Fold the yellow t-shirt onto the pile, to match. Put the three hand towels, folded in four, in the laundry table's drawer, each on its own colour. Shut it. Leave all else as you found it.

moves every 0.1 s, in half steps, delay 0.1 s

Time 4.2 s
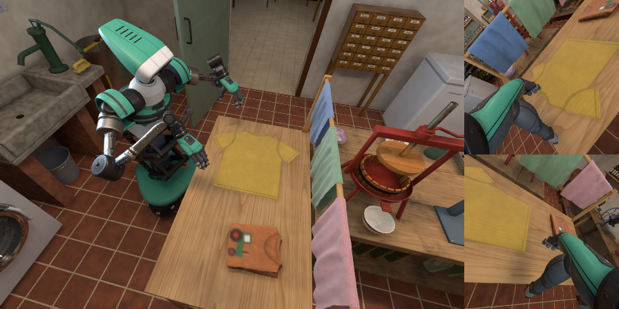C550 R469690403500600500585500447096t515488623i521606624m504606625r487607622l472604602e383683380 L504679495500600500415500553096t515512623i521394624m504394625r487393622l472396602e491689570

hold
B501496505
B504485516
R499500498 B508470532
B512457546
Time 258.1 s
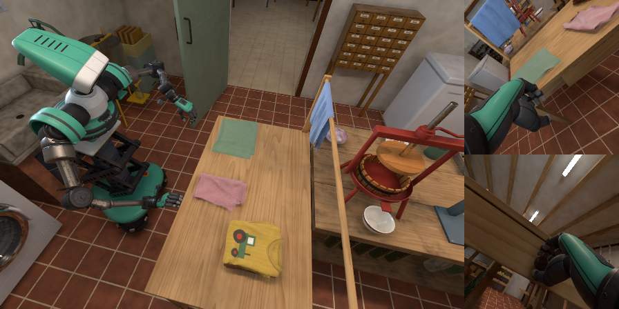C550 R449756382596521483521402497031t515523625i521569625m504568625r488569622l472573609e346713360 L444713492506600498405507530031t515476625i521431626m504430625r487430622l473428609e386682579

Ri500495500m500495500r500494500l501494500
Ri500495500m500495500r500494500l500495500
Ri500495500m500495500r500494500l500495500
Ri500495500m500495500r500494500l500495500
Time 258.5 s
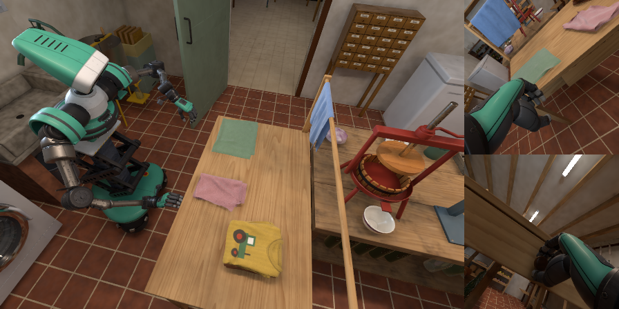C550 R449756382596521483521402497025t515522625i521562625m504562625r488561622l472565609e346713360 L444713492506600498405507530031t515476625i521431626m504430625r487430622l473428609e386682579

Ri500495500m500495500r500494500l500494500
R498500501m500495500r500494500l500494500
R494500502i500500499m500495500r500494500l500494500e503496498
R487500503m500495500l500494500
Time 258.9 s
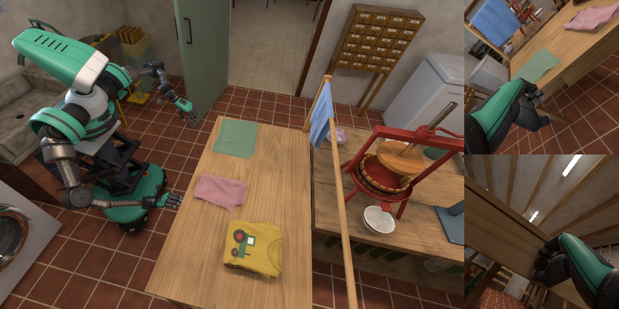C550 R449756382596521483521402497021t515521625i521559626m504556626r488554622l472558609e346713360 L444713492506600498405507530031t515476625i521431626m504430625r487430622l473428609e386682579

R478500505t500510498i499494498m500498498l500495500
R471502508t501521495i499487496m501495496
R465502507t502530491i499481494m501491494
R463500509501500502500t503529491i499480493m501489495
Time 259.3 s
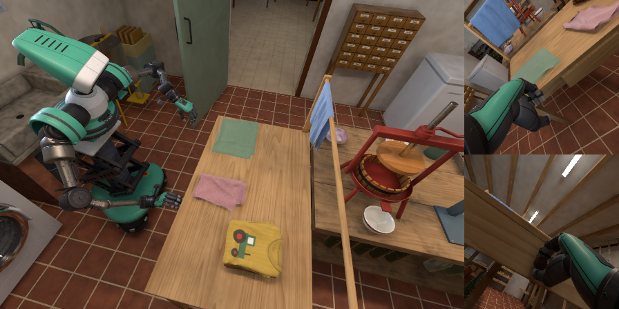C550 R445756383596521483521402497019t515525624i521560626m504558626r488551622l472553610e345712359 L445713492506600498405507530031t515476625i521431626m504430625r487430622l473428609e386682579

R461498508
R459498510
R459498510m501489494
R458498511
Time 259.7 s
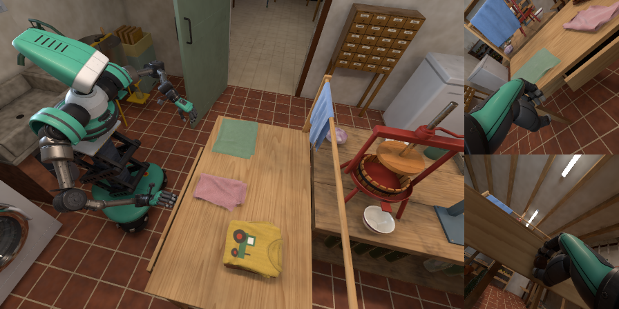C550 R438756384596522483522403496018t515526624i523560626m504557627r488551622l472552609e341711356 L444713492506600498405507530031t515476625i521431626m504430625r487430622l473428609e386682579

R455498511
R455498511
R455498511
R455498511500500500500
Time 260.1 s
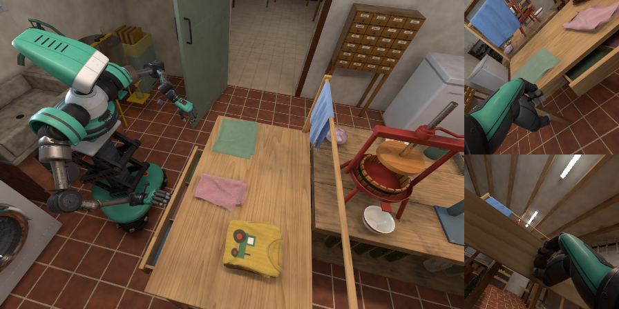C550 R431756386596523483522403496018t516526624i523559626m504557626r488551622l472552609e337710354 L444713492506600498405507530031t515476625i521431626m504430625r487430622l473428609e386682579

R453498512e486490488
R450498512500500500500
R446498512498500501500
R442498513500500503500
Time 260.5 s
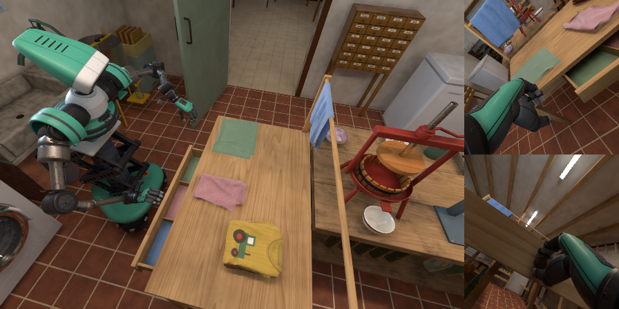C550 R422756388596524483523403496018t516526624i523559626m504557626r488551622l472552609e333709352 L444713492506600498405507530031t515476625i521431626m504430625r487430622l473428609e386683579

R437498514
R436498513501498502500i497481492m500490495
R436498513
R439498513500500503500
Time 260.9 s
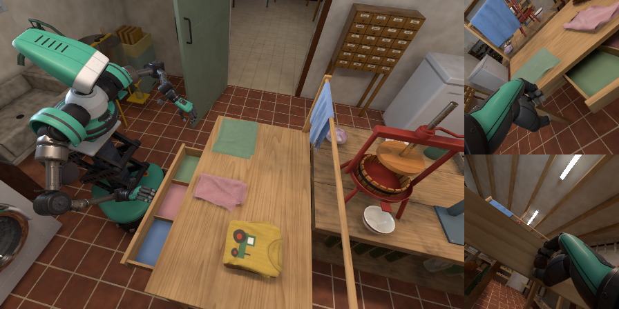C550 R412756390595526483525403495017t516525624i523559626m504557626r488551622l472552609e328707350 L444713492506600498405507530031t515476625i521431626m504430625r487430622l473428609e386682579

R443498512
R448498508501500502500
R455496508501500502500
R462496507500500503500
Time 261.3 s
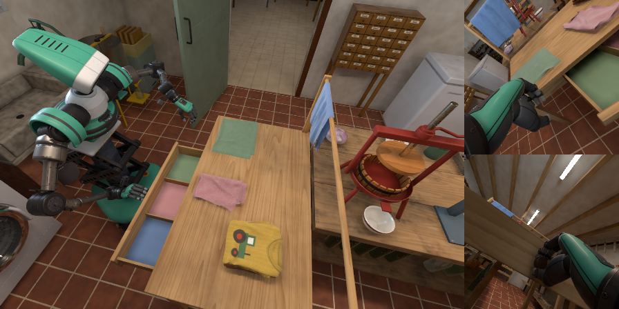C550 R400756393594528483528404495017t516526624i522558626m503556626r488551622l472552609e324706349 L444713492506600498405507530031t515476625i521431626m504430625r487430622l473428609e386682579

R474498506
R486498501t503528490m501492496
hold
hold
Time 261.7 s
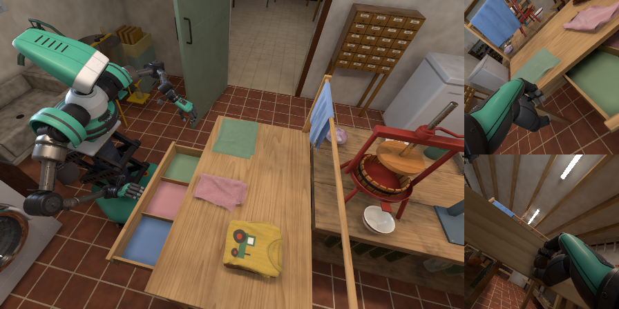C550 R396756394594530483529405495016t516526624i522558626m504556626r488551622l472552609e322705349 L444713492506600498405507530031t515476625i521431626m504430625r487430622l473428609e386682579

R488498502500500500500
R480496503501500502500
R471496505e498494497
R467496506501500502500
R465498507
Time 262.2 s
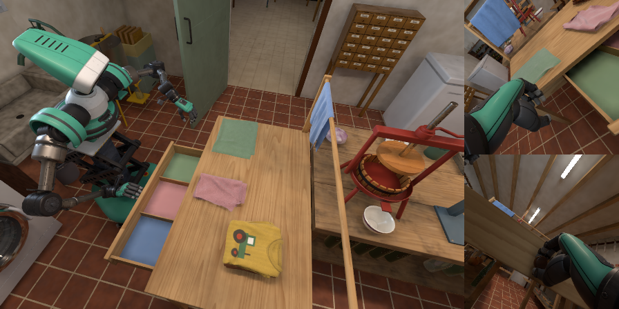C550 R393756394594531483530405495016t516526624i522558626m504556626r488551622l472552609e321705348 L444713492506600498405507530031t515476625i521431626m504430625r487430622l473428609e386682579

R462498507500500503500
R461498508
R461498508501498502500
R461498508501498502500
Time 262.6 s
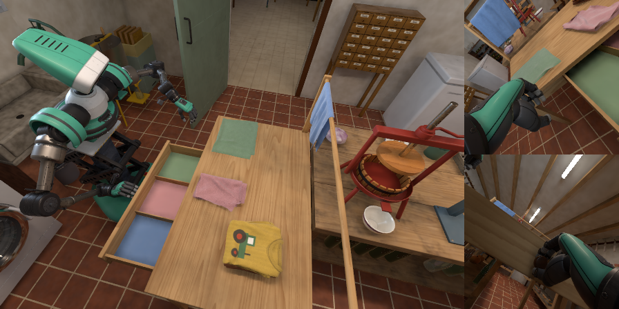C550 R387756395593533483532405495016t516526624i522558626m504556626r488551622l472552609e319704348 L444713492506600498405507530031t515476625i521431626m504430625r487430622l473428609e386682579

R462498507
R465498507501500504500
R467496506t501527491i497481492m501492497
R474496506
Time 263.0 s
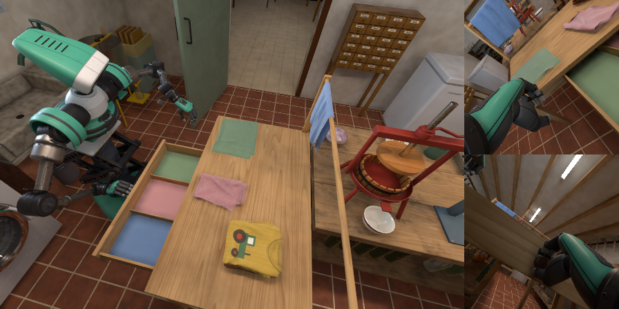C550 R381756397593533483533406495016t516526624i522558626m504556626r488551622l472552609e317704348 L444713492506600498405507530031t515476625i521431626m504430625r487430622l473428609e386682579

R478496505501500502500
hold
hold
hold
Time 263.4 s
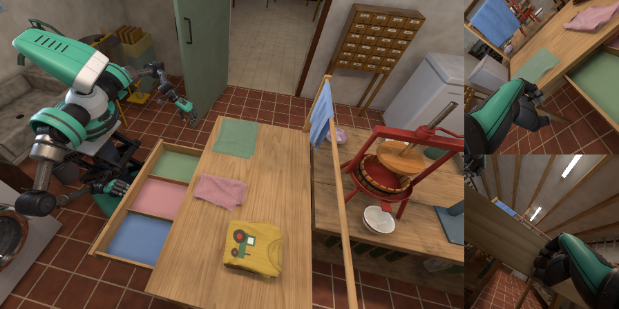C550 R377756398592535483535406494016t516525624i519558625m503556626r488551622l472552609e316703348 L444713492506600498405507530031t515476625i521431626m504430625r487430622l473428609e386682579

R491498502t500528491i501482493m501495498
R487498503501498502500t500526491i501483493m501496498
R483498504t499525492m501495498
R481498505
R481498505500500503500t499524492i500484493
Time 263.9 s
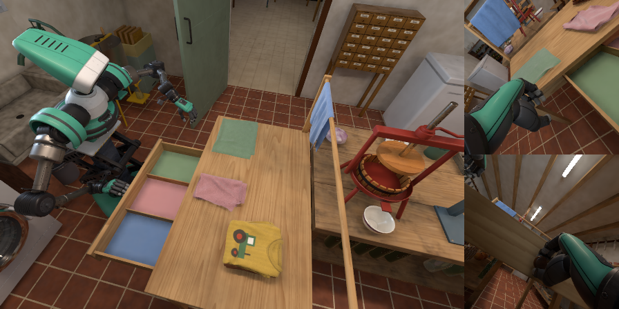C550 R375756398592536484535407494017t516525624i520558626m504556626r488551622l472552609e315703348 L444713492506600498405507530031t515476625i521431626m504430625r487430622l473428609e386682579

R481498505
R483498504
R485498504
R490498503t498523493i498486495
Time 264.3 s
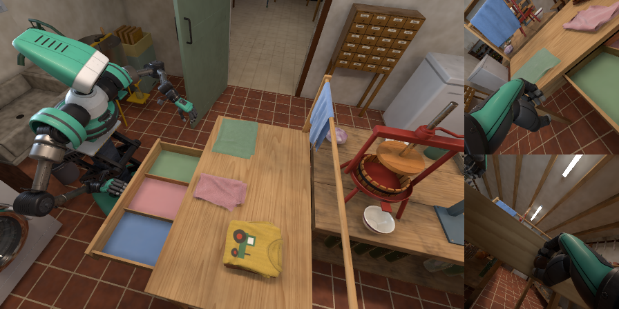C550 R372756399591537483536407494016t516525624i522556625m504556626r488551622l472552609e314703348 L444713492506600498405507530031t515476625i521431626m504430625r487430622l473428609e386682579

hold
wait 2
Rt499512497i499493497m501497499
Rt500500499i501500500m500499500
Rt500499500i500501500m500501500r500501500l500501500
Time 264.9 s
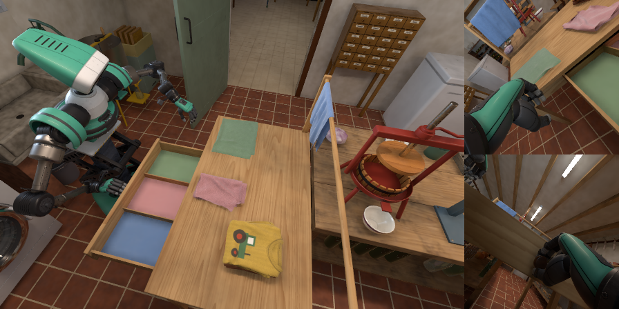C550 R371756399592537483536407494016t516525624i522557626m504557626r488551622l472552609e314703348 L444713492506600498405507530031t515476625i521431626m504430625r487430622l473428609e386682579

Rt500498500i500502500m500502500r500502500l500502500
Rt500499500i500502500m500503500r500503500l500503500
Rt500498500i500502500m500503500r500504500l500504500
Rt500494500i500510499m500511499r500513500l500508500
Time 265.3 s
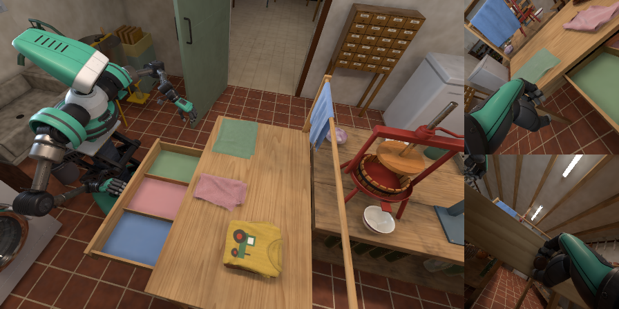C550 R371756399591537484537407494022t516523624i522560626m503560627r488553622l472555609e314703348 L444713492506600498405507530031t515476625i521431626m504430625r487430622l473428609e386682579

Rt499491500i499517499m500514499r500517500l500519500
Rt499489500i498520499m501517499r500519500l500520501
Rt499494500i499512500
Rt500499500i499505500r500510500l501510499
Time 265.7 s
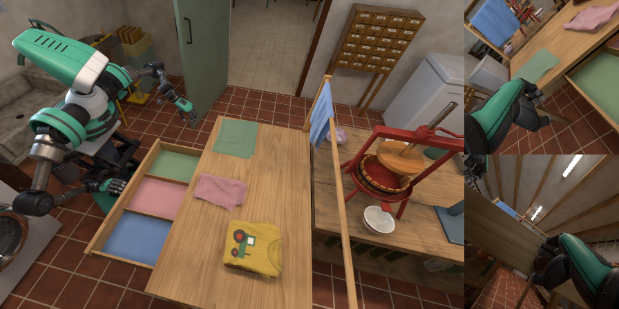C550 R371756399591537484537407494045t515515624i522575625m504573626r488569622l472572610e314703348 L444713492506600498405507530031t515476625i521431626m504430625r487430622l473428609e386682579

Rt500502500m500503500r500506500
Rl500504499
Ri500503501m500503500
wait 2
R493498498501500502500
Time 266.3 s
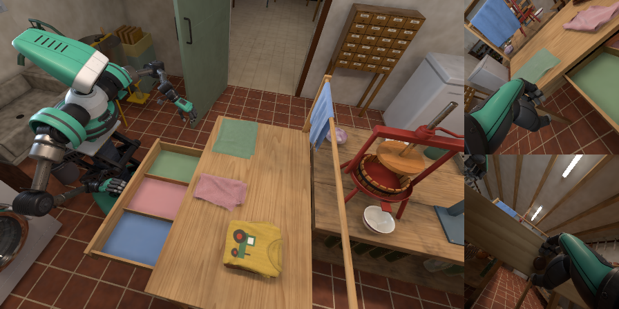C550 R371756399591537484536407494050t515514624i521578626m504579625r488579622l472582609e314703348 L444713492507600498405507530031t515476625i521431626m504430625r487430622l473428609e386682579

R483498495i500504500
R473498496i500502500m499500500
R469498494i500499499m500499500
R473496491
